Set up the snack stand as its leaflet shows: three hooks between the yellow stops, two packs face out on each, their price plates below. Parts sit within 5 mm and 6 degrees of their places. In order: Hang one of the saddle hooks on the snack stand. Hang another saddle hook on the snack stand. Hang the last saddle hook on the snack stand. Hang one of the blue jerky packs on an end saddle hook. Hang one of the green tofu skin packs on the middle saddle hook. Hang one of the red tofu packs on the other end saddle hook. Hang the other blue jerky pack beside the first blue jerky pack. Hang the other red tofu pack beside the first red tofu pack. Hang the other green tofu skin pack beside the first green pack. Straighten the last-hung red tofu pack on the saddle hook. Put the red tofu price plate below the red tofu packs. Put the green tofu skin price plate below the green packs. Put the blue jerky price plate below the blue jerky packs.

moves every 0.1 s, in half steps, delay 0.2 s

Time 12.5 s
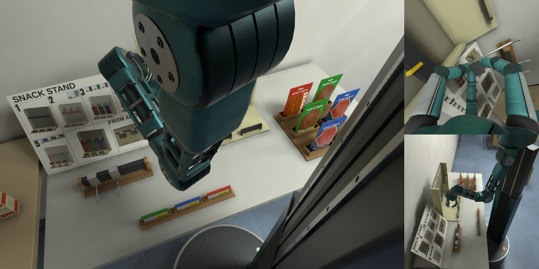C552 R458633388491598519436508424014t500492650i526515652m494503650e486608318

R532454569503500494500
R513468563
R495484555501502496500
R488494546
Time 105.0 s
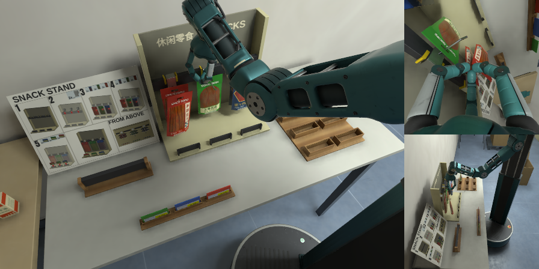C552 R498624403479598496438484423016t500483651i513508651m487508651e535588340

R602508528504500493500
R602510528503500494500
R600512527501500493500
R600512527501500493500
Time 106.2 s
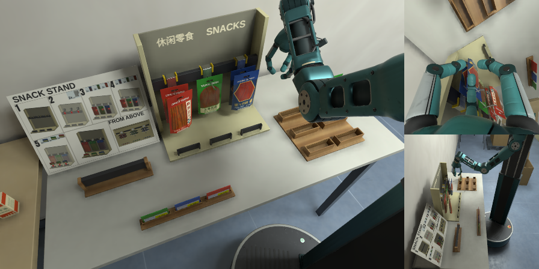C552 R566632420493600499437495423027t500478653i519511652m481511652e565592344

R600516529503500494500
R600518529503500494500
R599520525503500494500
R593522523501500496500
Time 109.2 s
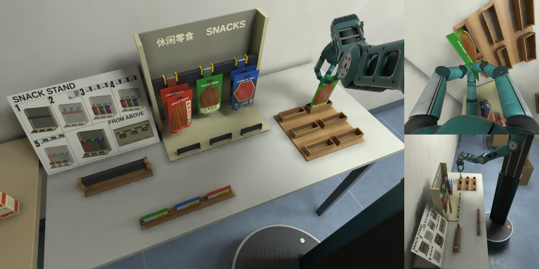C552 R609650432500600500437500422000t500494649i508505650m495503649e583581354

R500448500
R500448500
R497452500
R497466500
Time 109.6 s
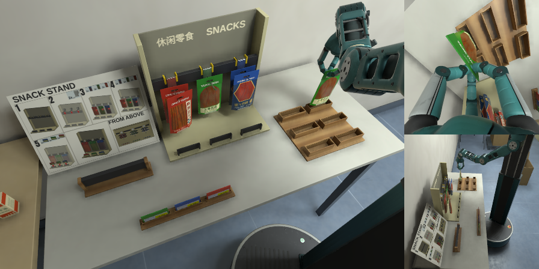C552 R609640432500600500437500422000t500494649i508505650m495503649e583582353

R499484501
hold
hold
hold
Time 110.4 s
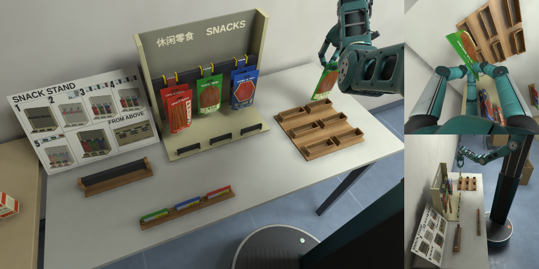C552 R604635430500600500437500422000t500494649i508505650m495503649e580585351

R403496461
R403498461501502501500
R402498459
R400496458501500501500
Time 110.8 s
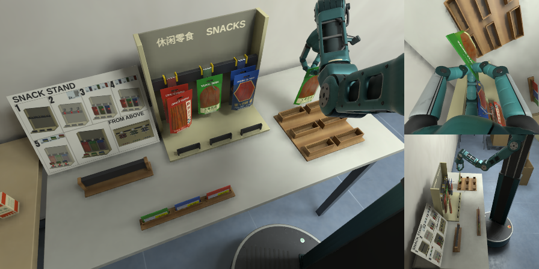C552 R583634422499600502437501422000t500494649i508505650m495503649e570594343

R399496459
R399498459501500501500
R400498461
R402498462500502503500
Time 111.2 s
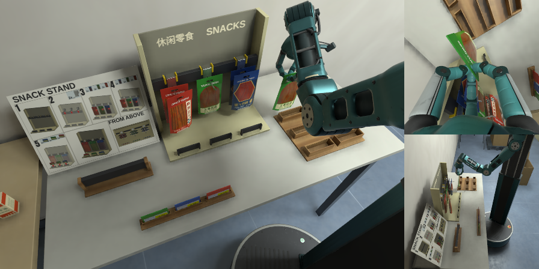C552 R561633413499600504437502422000t500494649i508505650m495503649e561598336

R402498462500502503500
R402498462501500501500
R400498461501500501500
R398498461501500501500
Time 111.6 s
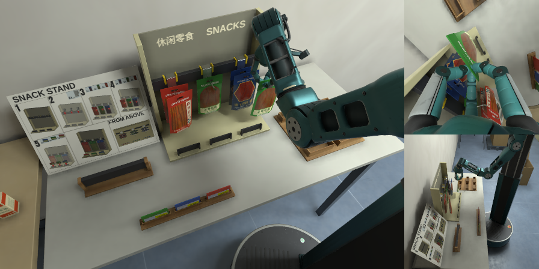C552 R540633405498600505436503423000t500494649i508505650m495503649e552600331

R395500464501500501500
R394500465
R397500471501500501500
R405502476
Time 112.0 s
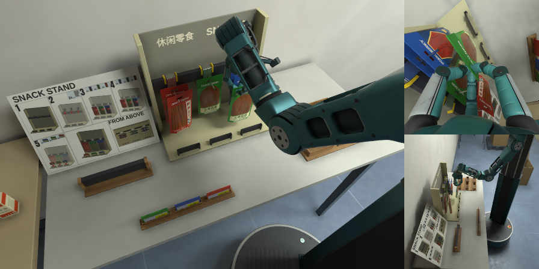C552 R517633398497600507436504423000t500494649i508505650m495503649e542598329

R427500491
R451498504500502503500
R476498505
R494498503
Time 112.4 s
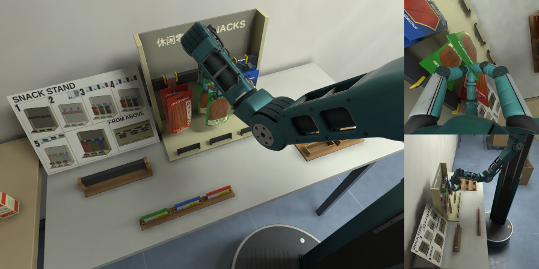C552 R501633396497600508435504424000t500494649i508505650m495503649e533594330

hold
hold
hold
hold
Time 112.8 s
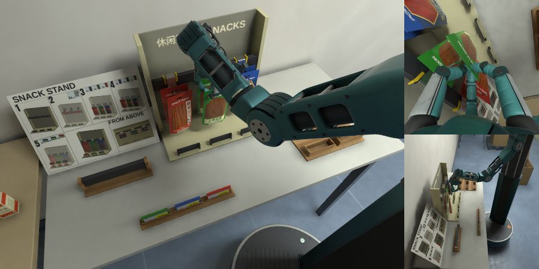C552 R500633396496600508435503424000t500494649i508505650m495503649e533593330

R498500509501498499500
R497500519
R495502523501498499500
R495504520
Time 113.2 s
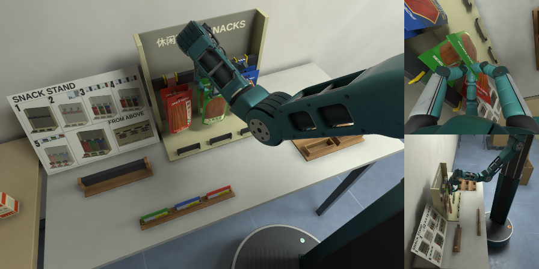C552 R499633398497600508436504423000t500494649i508505650m495503649e532592331

R492506520499500499500
R490506523496500499500
R490504526494500497500
R490500526494500497500
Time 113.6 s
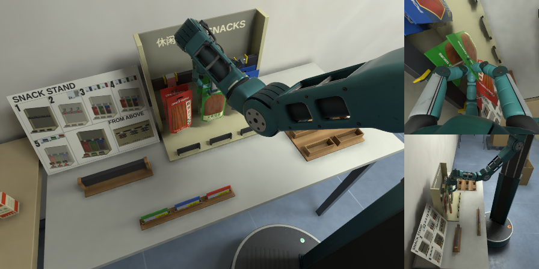C552 R498635403498600506436503423000t500494649i508505650m495503649e530588335

R494500519
R496500510
R499498504
hold
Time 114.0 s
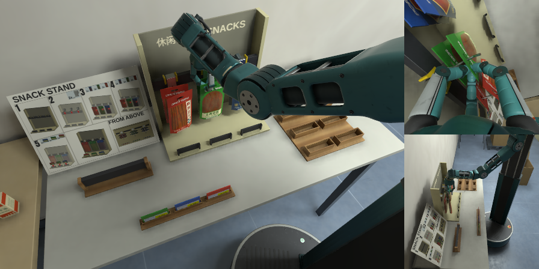C552 R497635407499600503436502423000t500494649i508505650m495503649e527583340

hold
hold
hold
R500500500t500521485i470483474
Rt500515490i477487482m521488483
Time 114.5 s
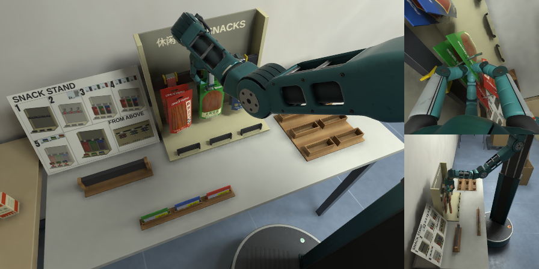C552 R496635407499600504436502423000t500494649i508505650m495503649e527583340

Rt500501498i492496495m505497496
Rt500491503i504503502m493504503
Rt500491503i506504502m491505503
R500500500i506504502m490506504
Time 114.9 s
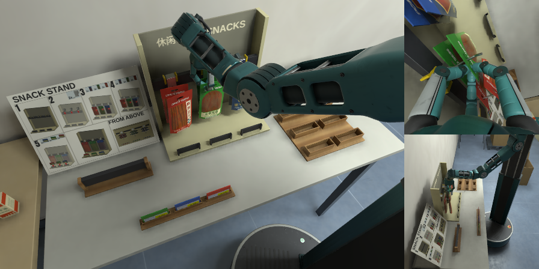C552 R496635407499600504436502423002t500491650i509505651m494504649e527583340

Rm494504502
Rt500497501i501501500m498501500
R500498500t500497501m501500500
R503484500t500497501
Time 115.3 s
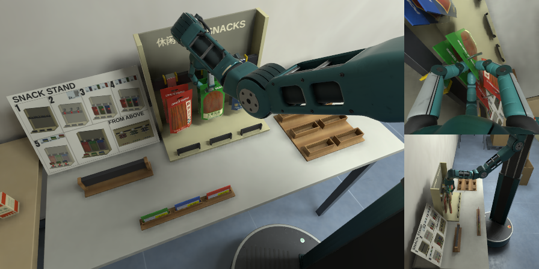C552 R496635407499600504437502423016t500485652i515509653m485509653e527583340

R503468500t500497501
R501458499
R497454497t500500501
R480464490500496500500t500501500
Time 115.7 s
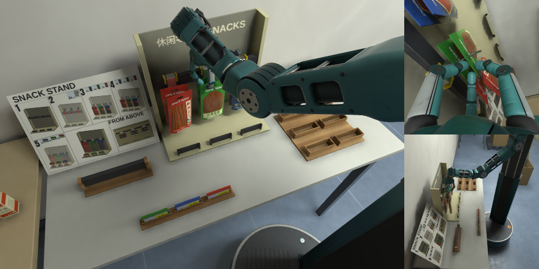C552 R497629407499600504436502423017t500482653i515508652m486508653e527582340

R461478478499490499500
R435488465499482499500
R417496454500478500500
R413500450500476500500
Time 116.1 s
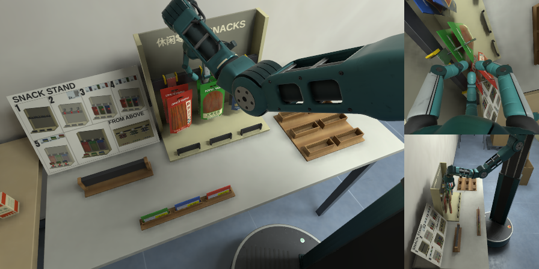C552 R489624403499600503442502418017t500483653i515508652m486508653e523580339

R419500453500476500500
R436504463501482501500
R458506475500488503500
R480504490
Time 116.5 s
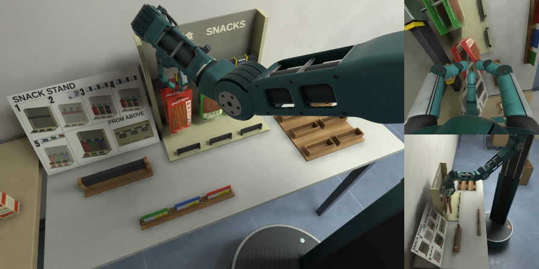C552 R471624393499600504456503410017t500483653i515508652m486508653e515577334

hold
R500500500500500500500
hold
hold
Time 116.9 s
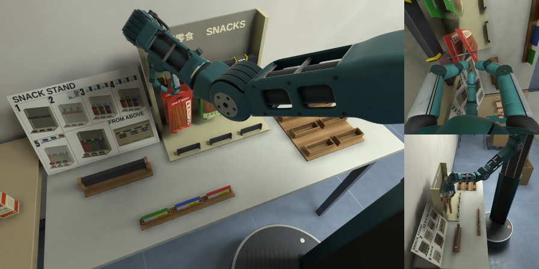C552 R469624392498600503459502409017t500483653i515508652m486508653e514577333

R497512494
R494526492t500501500
R494532492499498501500
R493532493t500503500i498499501m503498500
R496532496500500500500t500505500i496498501m505497500
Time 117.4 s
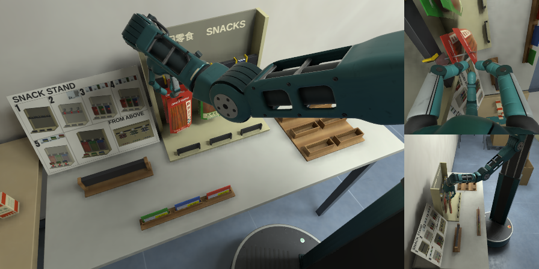C552 R468628391498600503459502409016t500484653i515508652m486508653e514577332

R499528499i496498500
R500518500t500503499i496498498m504498498
R501508501t500510495i487493493m512493493
Rt500501500i498499500m501500500
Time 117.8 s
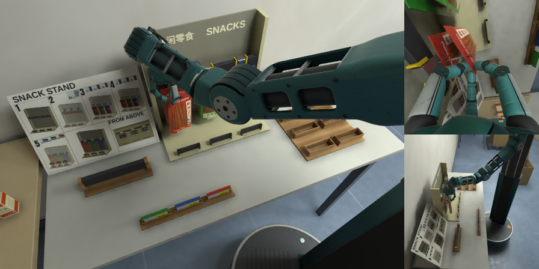C552 R467635390497600503459502409008t500489653i511507653m490506653e514578332

Rt500499500m499500500
R500500500t500504498i492496496m506497497
Rt500515491i480488485m519489486
Rt500524484i469482473m529483475
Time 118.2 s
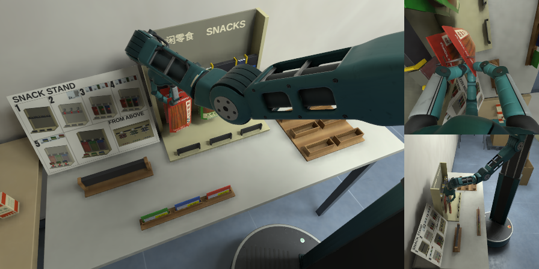C552 R467635390497600503459502409004t500490652i510506653m492505652e514578332

Rt500525482i467481469m531482471
Ri468481471
hold
hold
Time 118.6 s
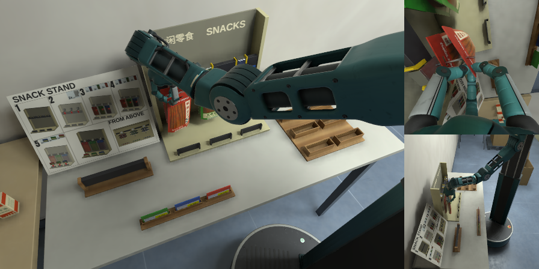C552 R467635390497600503459502409000t500494650i508505651m495503650e514578332

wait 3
R500498500
Re499508501
Re499518501
Re499526501
Re499530501
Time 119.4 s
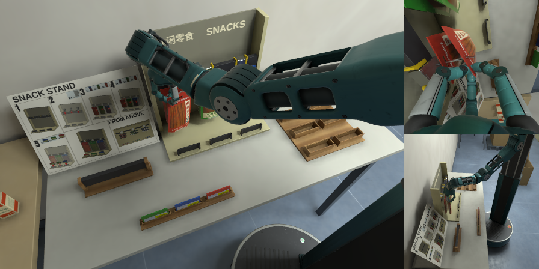C552 R467635390497600503459502409000t500494650i508505651m495503650e514579332

Re497532503
Re496530502
Re496524502
R500500500e497516503
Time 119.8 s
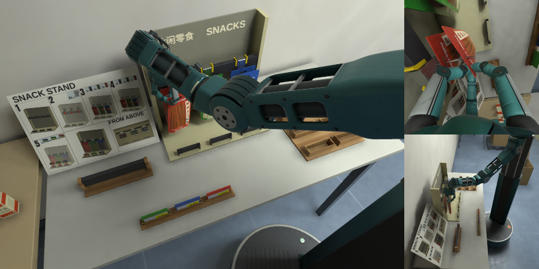C552 R467635390497600503459502409000t500494650i508505651m495503650e513586332

Re499510501
hold
hold
hold
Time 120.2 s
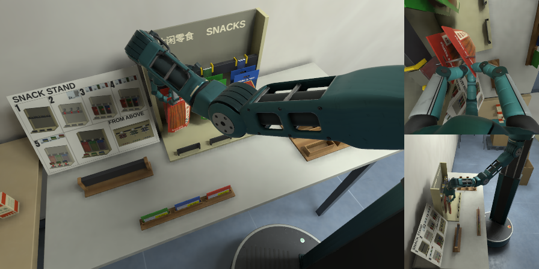C552 R467635390497600503459502409000t500494650i508505651m495503650e513589333

hold
R500498500
R499496501500504500500
R499498501500506500500
R496500502501506499500
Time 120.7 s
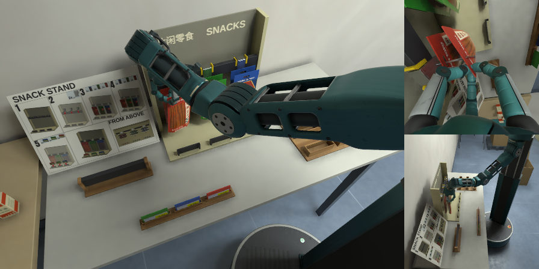C552 R467635391497600503458502409000t500494650i508505651m495503650e512588333

R496500502501506499500
R496498502501504501500
R497500503501506501500
R497500503500506500500
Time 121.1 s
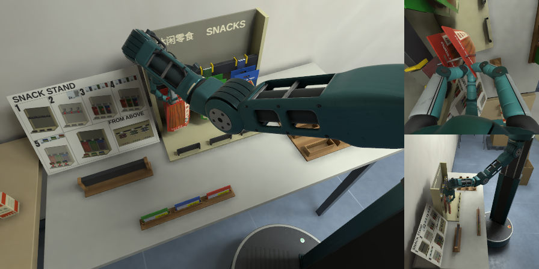C552 R466635391498600504455502411000t500494650i508505651m495503650e511586333

R497498503501506499500
R497498503503506500500
R497500503501506501500
R497500503500506500500
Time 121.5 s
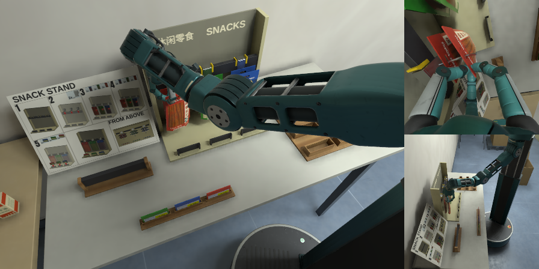C552 R465635392498600505450503413000t500494650i508505651m495503650e510585334

R497498503500506500500
R497498503500506500500
R497500503501504499500
R497500503503506500500
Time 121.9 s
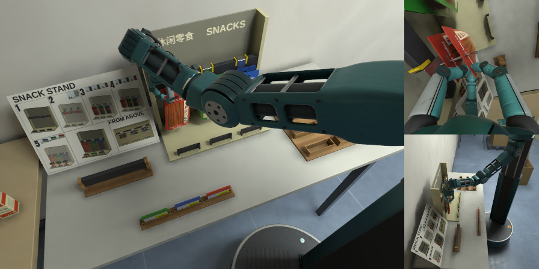C552 R465635393498600505447503416000t500494650i508505651m495503650e509582335

R496498502501506501500
R496498502500506500500
R497498503501506499500
R497500503501506499500
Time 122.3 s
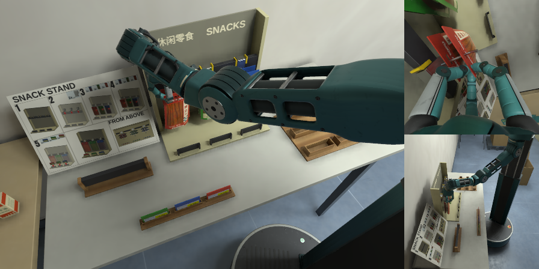C552 R464635393498600506443504418000t500494650i508505651m495503650e508579335

R497500503501506501500
R497500503501506501500
R497500503
R497498503500504500500
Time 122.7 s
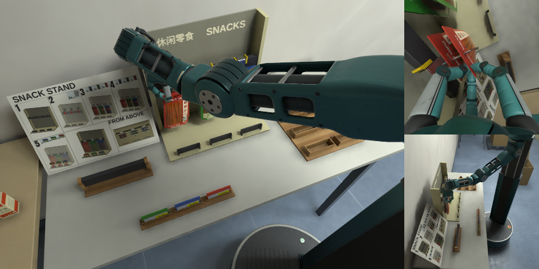C552 R464635394498600507439505421000t500494650i508505651m495503650e506577336

R499500501500504500500
hold
hold
R500498500
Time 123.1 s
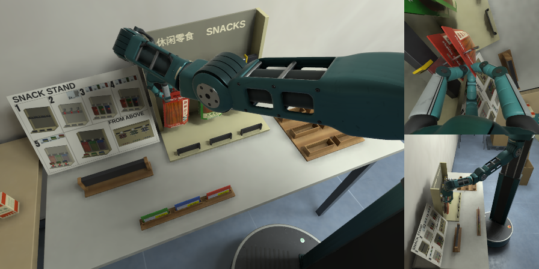C552 R463635394499600507437505422000t500494650i508505651m495503650e506574337

hold
hold
R500500500
R500502500t500523484m529483473
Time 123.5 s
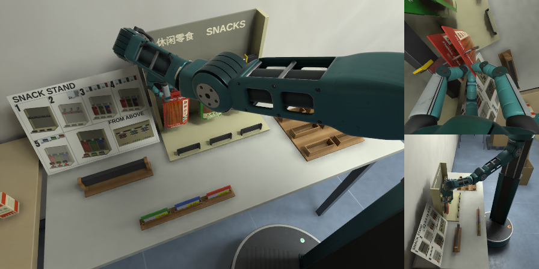C552 R463635394499600507438505422000t500494650i508505651m495503650e506574337

Rt500516489i476486480m522487482
Rt500502498i492495494m506497495
Rt500491502i504502501m493504502
Rt500491503i506503502m491505503
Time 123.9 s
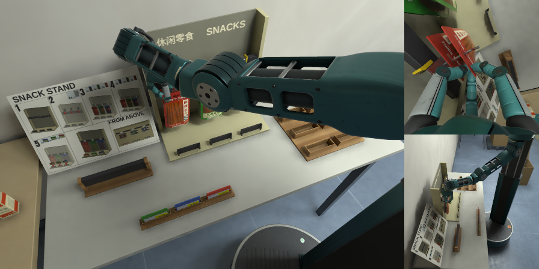C552 R463635394499600507438505422000t500493650i509505651m494503650e506574337

Rt500492503i506504502m491505503
hold
Ri501501500m498501500
R500498500
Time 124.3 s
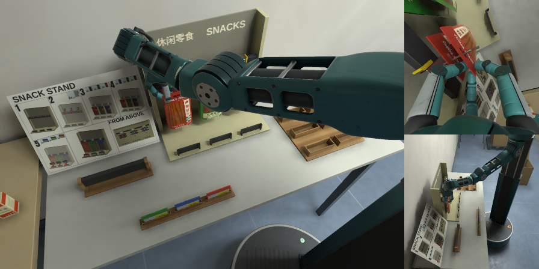C552 R463635394499600507438505422016t500484653i515508653m486508653e506574337

R500486500
R500470500
R500458500
R501456496
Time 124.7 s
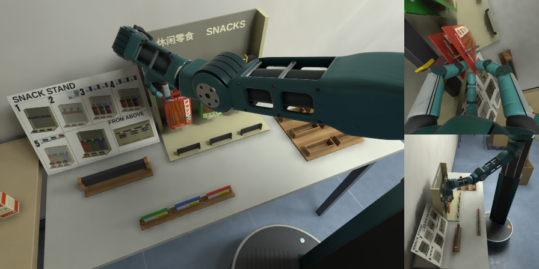C552 R463632394499600507438505422017t500484653i515508653m485508652e506574337

R513470482501500501500
R528492466502500504500t500497499i502501500m498501500
R546514450502500507500t500494499i504503500m495503500
R559530438502500510500t500495500
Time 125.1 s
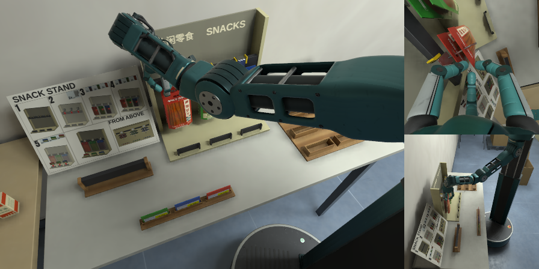C552 R466626391497600508437504422017t500483653i515508652m485509652e509582334

R563546433502498510500
R559556432499498510500
R554562432496500510500
R549564437496500510500
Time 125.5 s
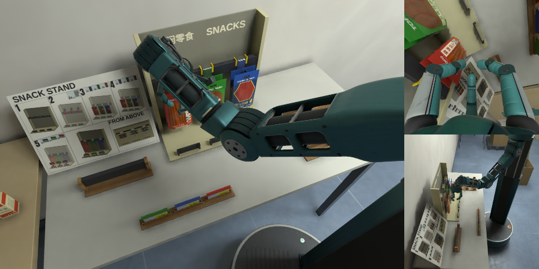C552 R478634377489599510438501422027t500478653i519511653m481511652e523604322

R547568437495498509500
R545570436493498507500
R545566433490498508500
R545562427490498508500
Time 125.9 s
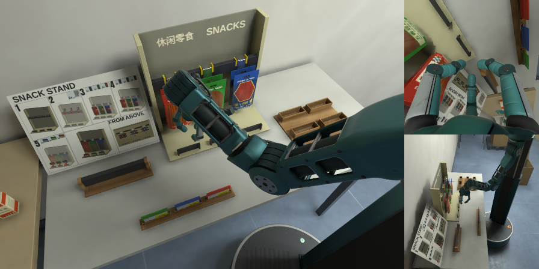C552 R488649363482598506439494421028t500478653i519511653m481511652e538617311

R545560421489500506500
R545556421487500505500
R546552426487500502500
R545546430487498502500
